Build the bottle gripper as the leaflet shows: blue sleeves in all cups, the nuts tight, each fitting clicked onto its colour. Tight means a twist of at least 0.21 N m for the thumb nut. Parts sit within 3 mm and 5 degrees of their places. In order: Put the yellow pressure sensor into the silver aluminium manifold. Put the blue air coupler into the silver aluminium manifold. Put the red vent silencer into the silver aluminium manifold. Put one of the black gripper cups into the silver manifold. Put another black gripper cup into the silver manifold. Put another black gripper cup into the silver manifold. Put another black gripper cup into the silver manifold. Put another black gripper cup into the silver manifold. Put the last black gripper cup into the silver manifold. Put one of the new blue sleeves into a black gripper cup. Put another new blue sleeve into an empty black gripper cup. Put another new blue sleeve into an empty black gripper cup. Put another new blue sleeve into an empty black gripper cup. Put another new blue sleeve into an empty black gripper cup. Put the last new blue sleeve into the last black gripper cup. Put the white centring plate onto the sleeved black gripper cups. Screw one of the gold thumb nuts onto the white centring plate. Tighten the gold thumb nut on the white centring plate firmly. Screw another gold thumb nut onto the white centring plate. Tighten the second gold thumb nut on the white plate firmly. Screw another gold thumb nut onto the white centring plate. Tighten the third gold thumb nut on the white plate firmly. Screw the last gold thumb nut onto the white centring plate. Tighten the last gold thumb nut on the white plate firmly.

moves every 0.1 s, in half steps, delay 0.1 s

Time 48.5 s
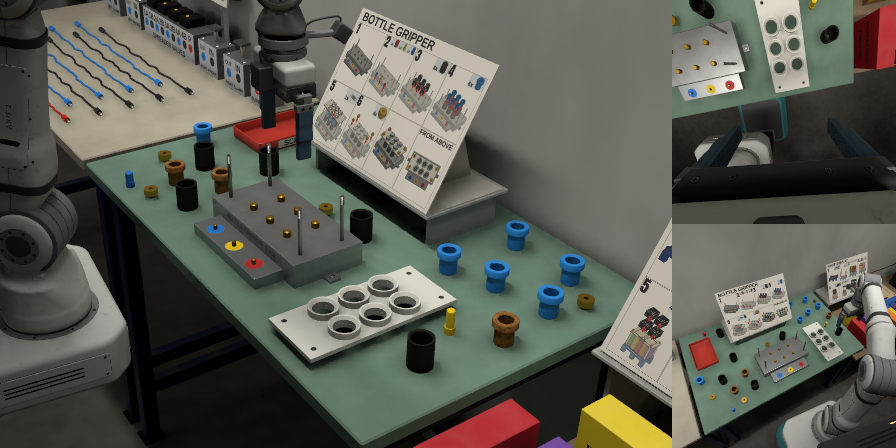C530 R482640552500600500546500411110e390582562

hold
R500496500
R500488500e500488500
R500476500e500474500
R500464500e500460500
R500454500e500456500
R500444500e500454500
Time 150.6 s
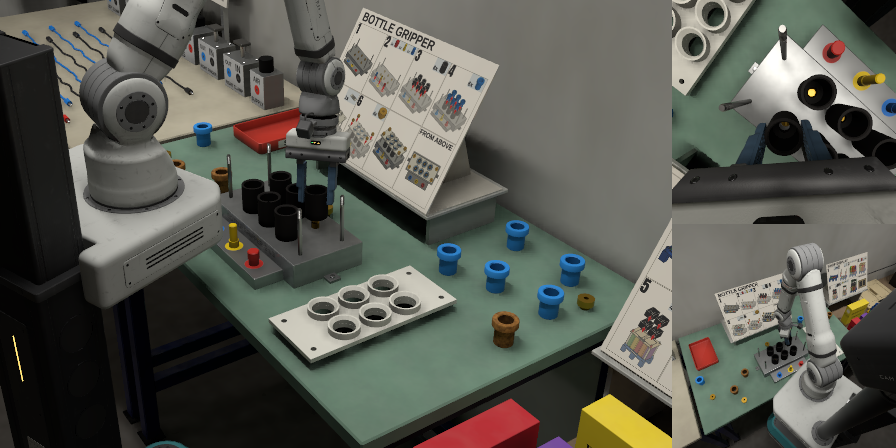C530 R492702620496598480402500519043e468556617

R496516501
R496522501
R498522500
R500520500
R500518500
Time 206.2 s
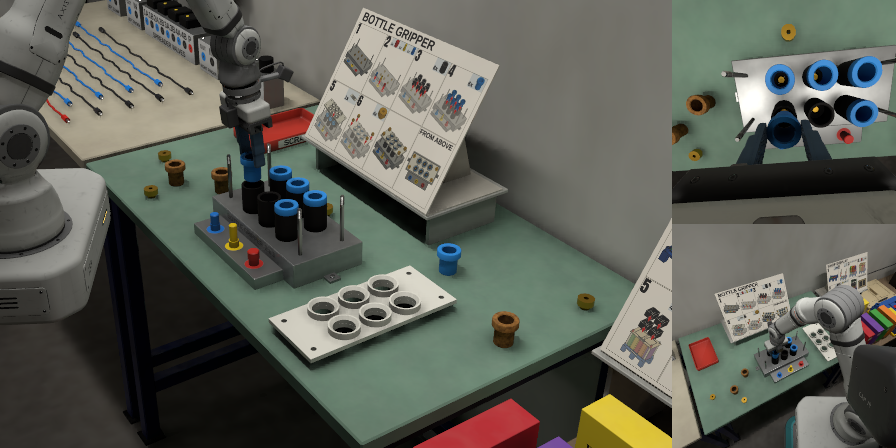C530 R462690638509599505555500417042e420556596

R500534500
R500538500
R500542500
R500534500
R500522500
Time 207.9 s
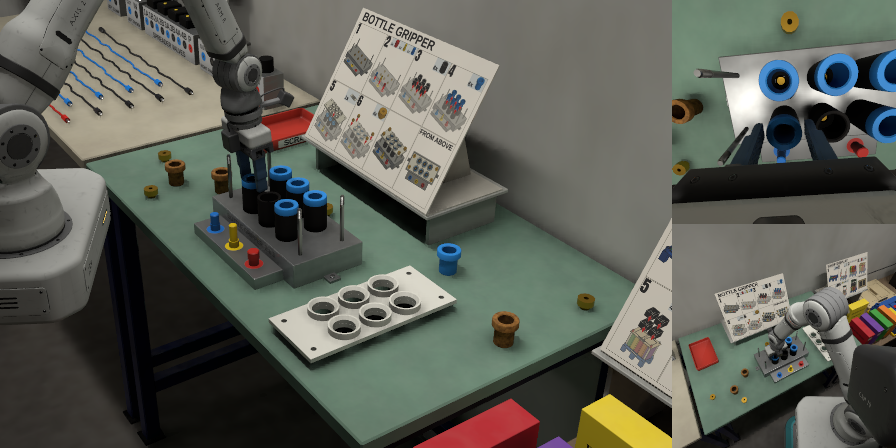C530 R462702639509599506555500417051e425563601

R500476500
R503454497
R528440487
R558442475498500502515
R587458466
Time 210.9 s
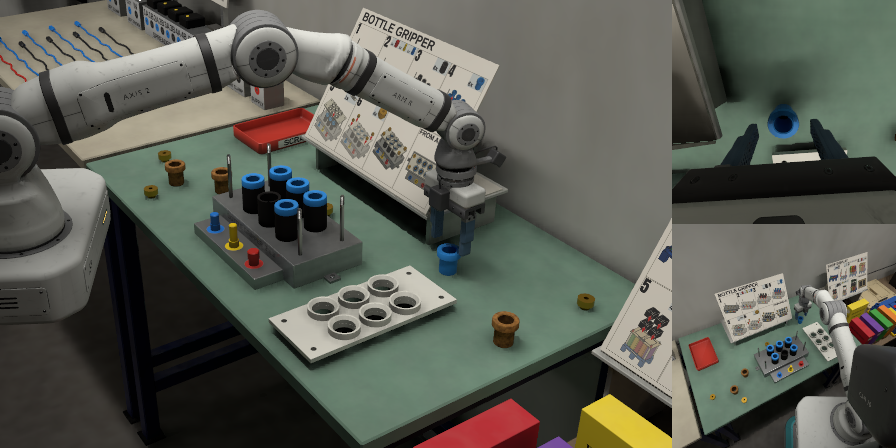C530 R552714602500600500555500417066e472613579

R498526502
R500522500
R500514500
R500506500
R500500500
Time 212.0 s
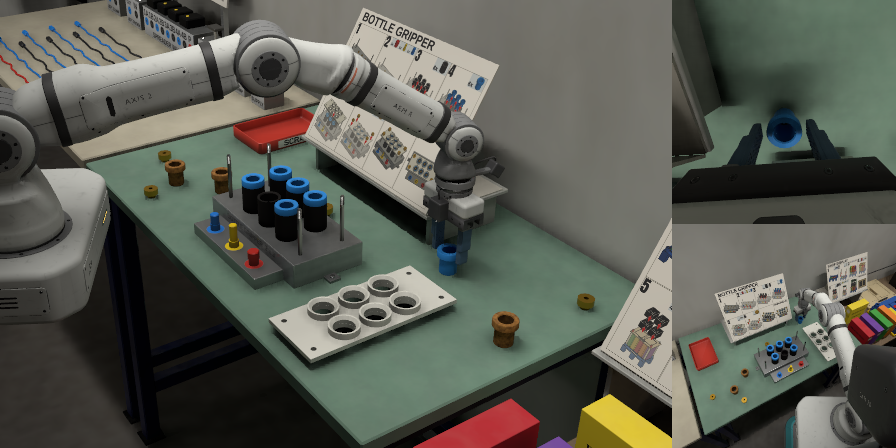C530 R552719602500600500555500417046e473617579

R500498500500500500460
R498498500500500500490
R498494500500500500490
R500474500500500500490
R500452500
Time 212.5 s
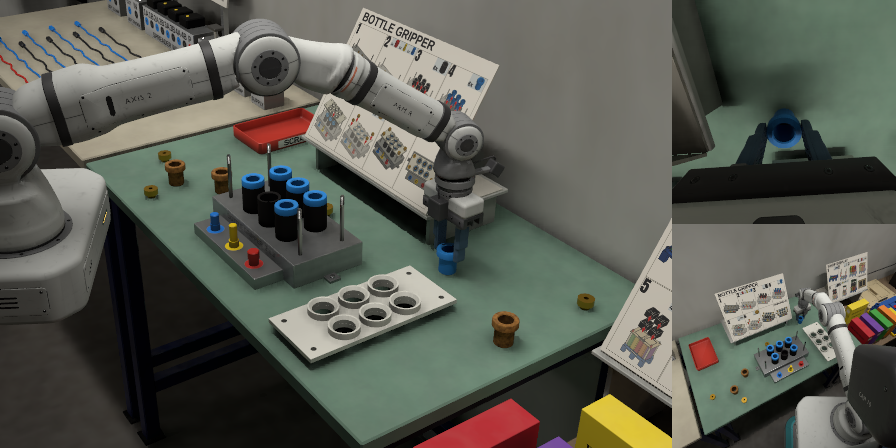C530 R552717602500600500555500417043e473616579

R500438498
R498442498
R500462500
hold
hold
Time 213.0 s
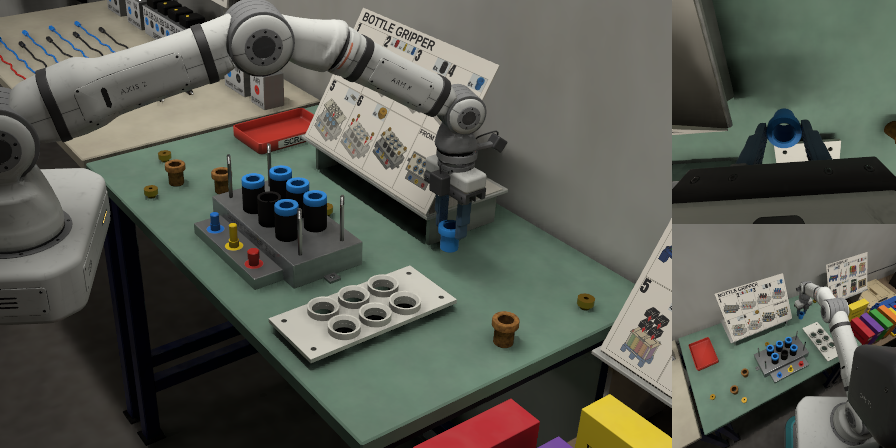C530 R552706602500600500555500417043e471609578

hold
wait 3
R498484500
R494464501
R480436511
R460422521
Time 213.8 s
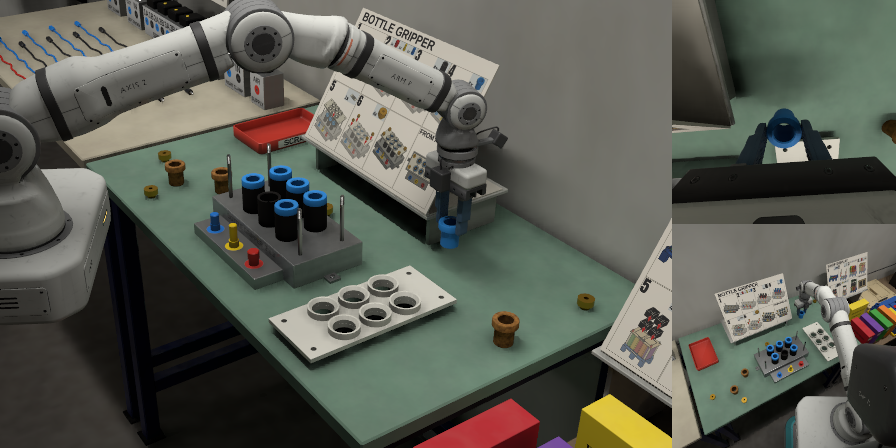C530 R552702602500600500555500417043e469603578

R435426537
R416444546
R403466551
R399478552
R395488551
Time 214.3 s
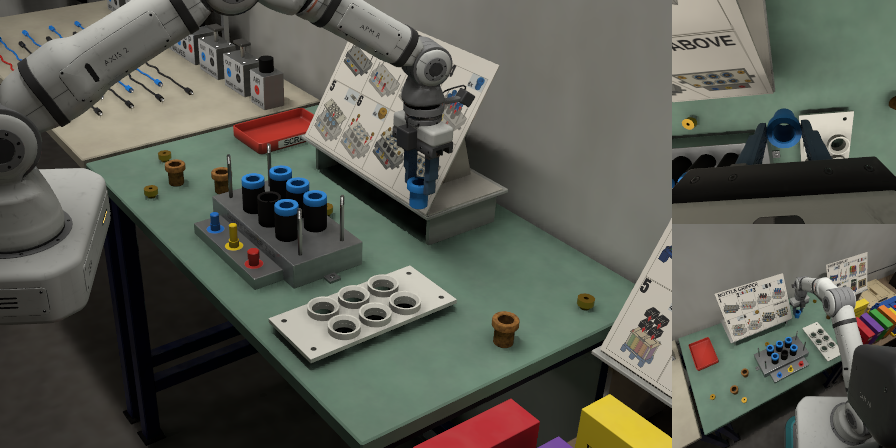C530 R533688613501600500555500417043e456581583

R393488545
R392490537
R390488531
R386490524
R385490518
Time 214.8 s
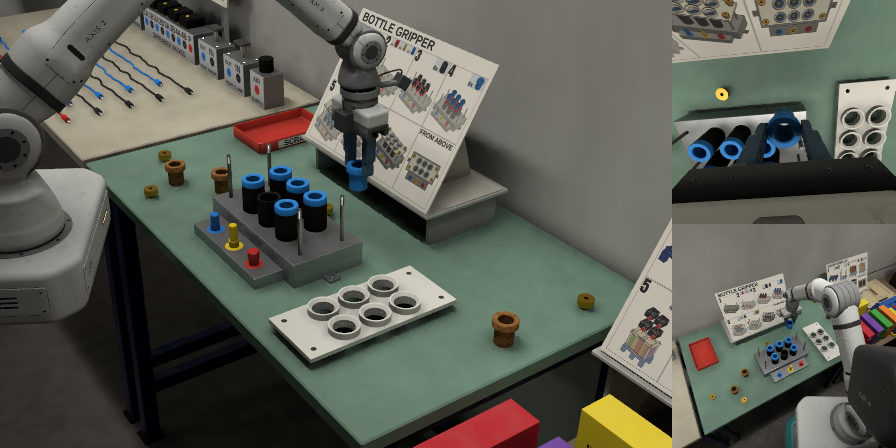C530 R506685623501600500555500417043e440566587

R386492512
R387494507
R390504504
R398516505
R431528503
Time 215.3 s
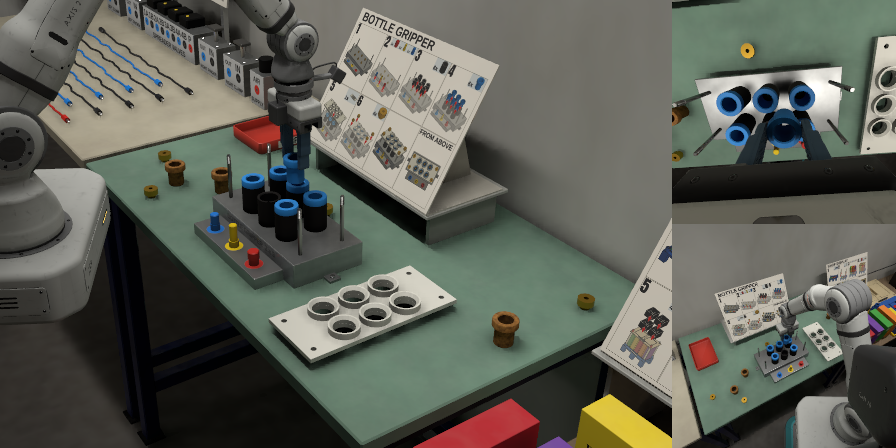C530 R477684625501600500555500417043e426556588

R464530502
R488520501
R496508501
R500500500
hold
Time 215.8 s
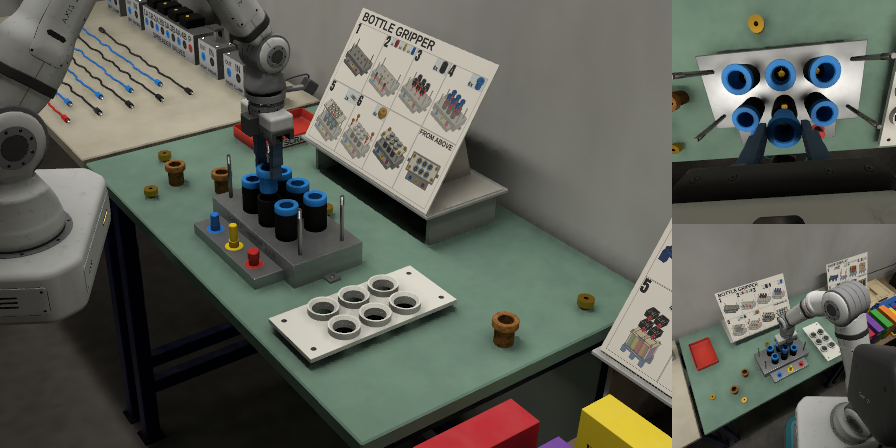C530 R470689625500600500555500417043e426556590

hold
hold
R500510500
R500520500
R502528500
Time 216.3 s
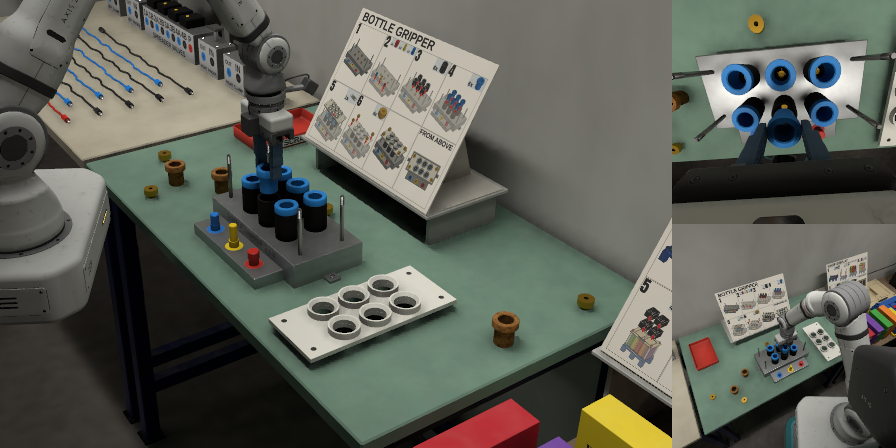C530 R470691625500600500555500417043e427558590

R502532500
R500540500
R500542500
R500534500
R500522500
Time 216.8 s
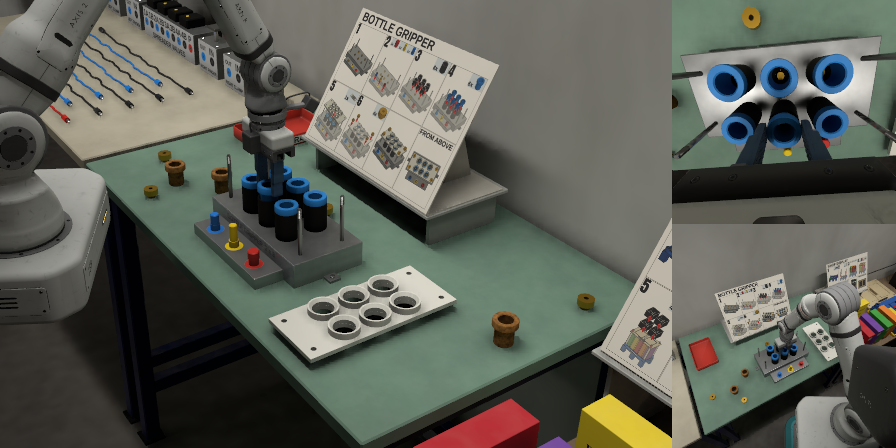C530 R470700625500600500555500417043e431563594

hold
hold
R500504500500500500514
R500504500500500500508
hold
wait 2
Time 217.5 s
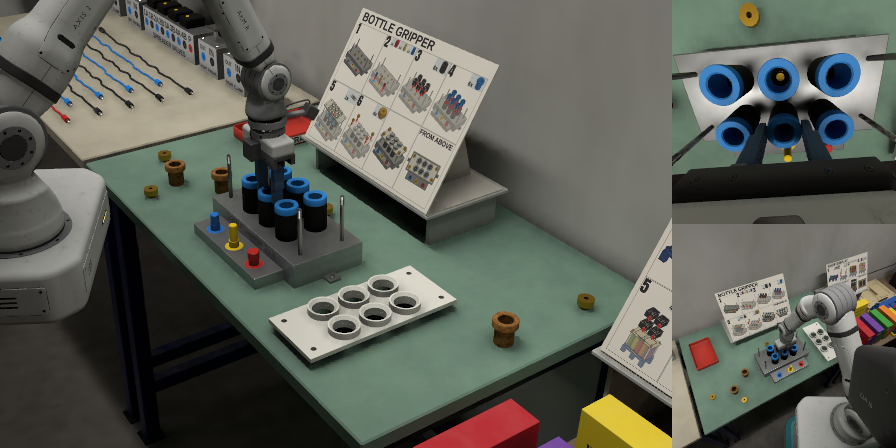C530 R470701625500600501555501417043e432563595

hold
hold
hold
hold
hold
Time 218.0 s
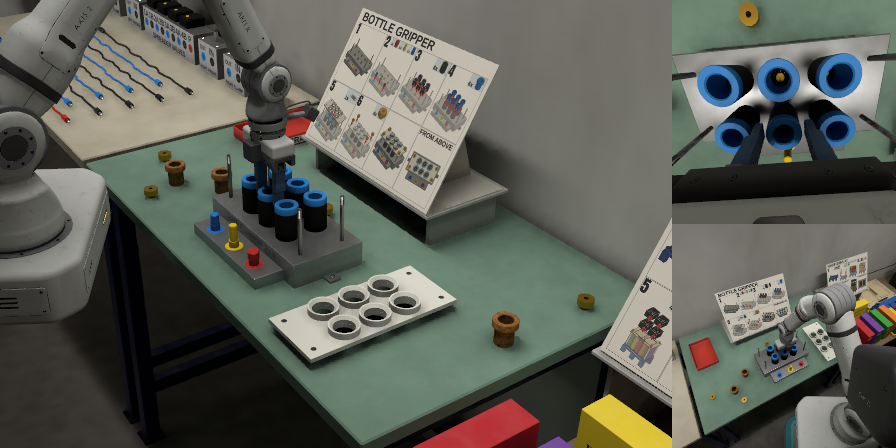C530 R470702625500600500555500417051e432564595

hold
R500476500
R503454497
R522442479
R546450459500500500497
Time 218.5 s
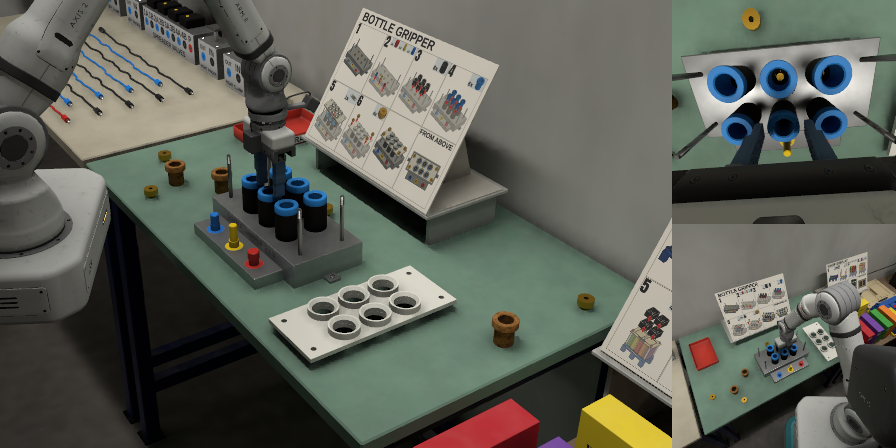C530 R472695624500600500556500417051e429560591

R569470441498500500507
R579492433
R580508426
R579512423
R574514418
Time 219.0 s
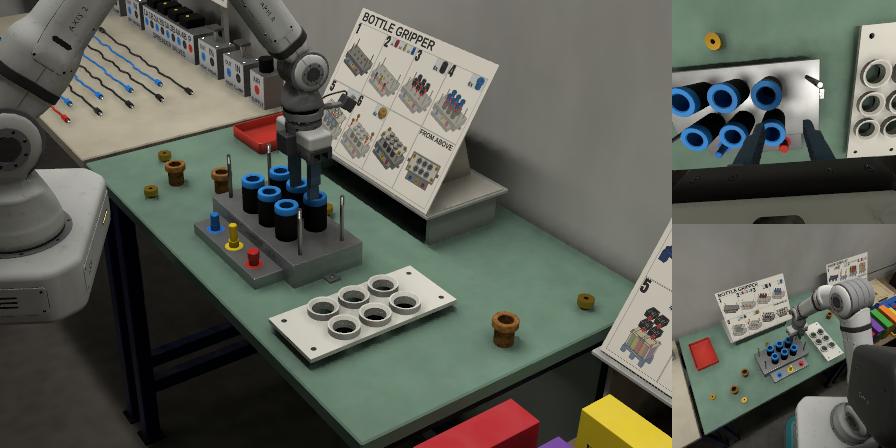C530 R490692607500600500556500417048e438561581

R567514415
R557514409
R552514404
R545516401
R539522401
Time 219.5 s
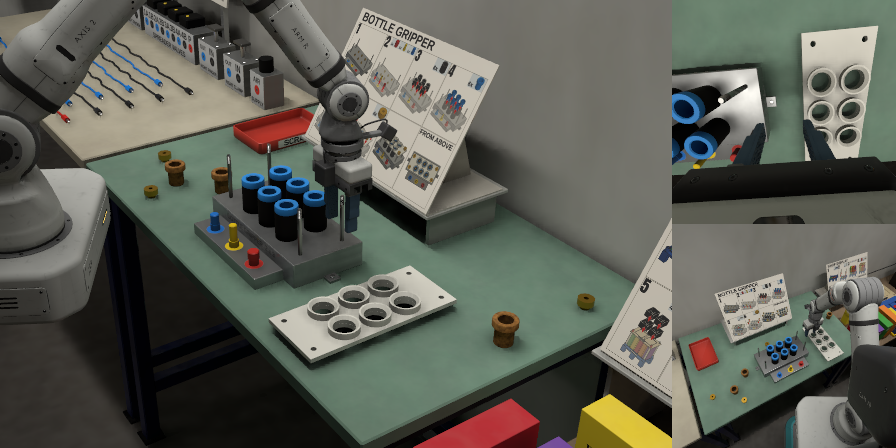C530 R505696584500600500556500417048e447566569

R536534406
R531550413
R524570433
R516580455
R507568478
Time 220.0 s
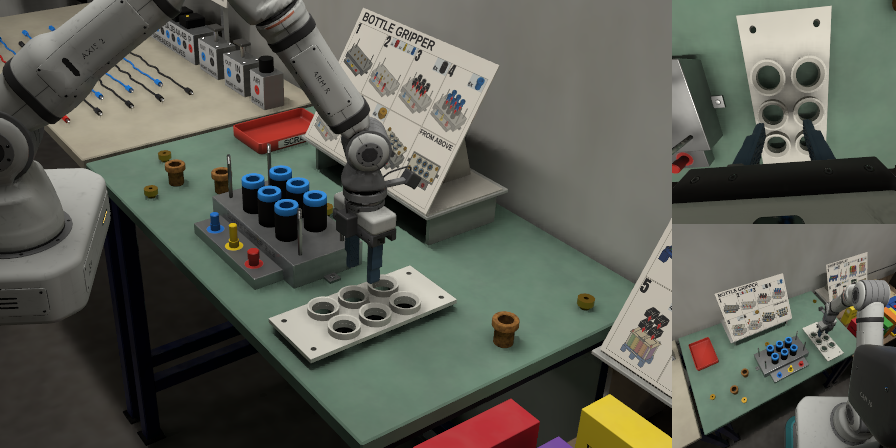C530 R512710565500600500555500417048e458576559

R502546491
R500522498
hold
hold
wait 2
R500512502
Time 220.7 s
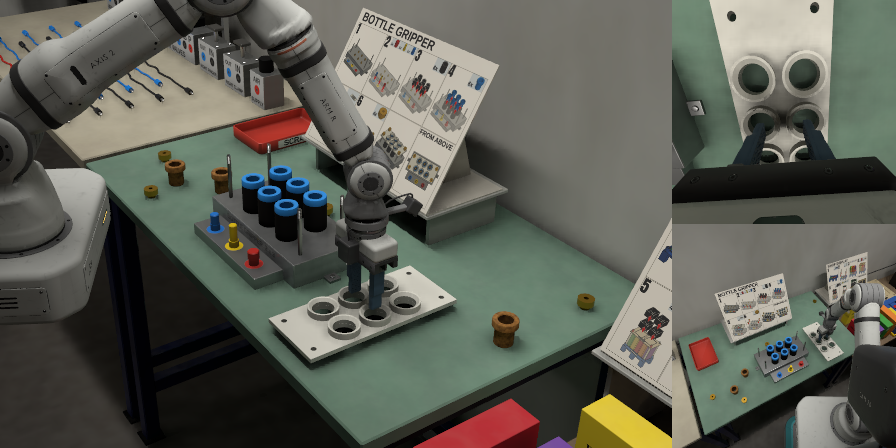C530 R513717564500600500556500417048e461580559

R500524502
R498532502
R498528500
R500518500
hold
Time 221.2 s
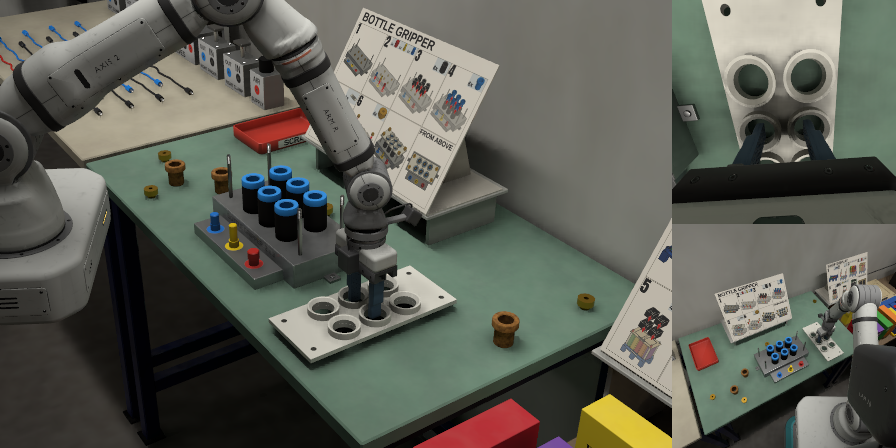C530 R513722564500600500556500417048e464585560

R500500500
R500498500500500500460
R500498500500500500460
R500500500500500500460
R500500500500500500460
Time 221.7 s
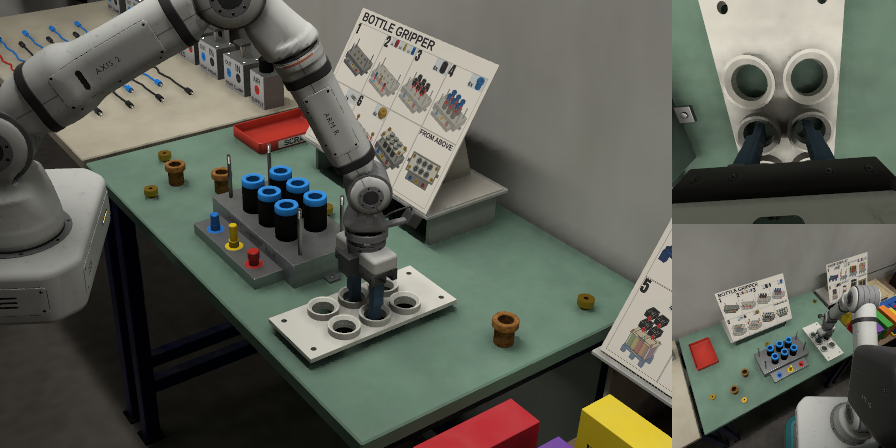C530 R513723564500600500556500417038e464585560

R500500500500500500467
hold
R500496500
R500482500
R500464500
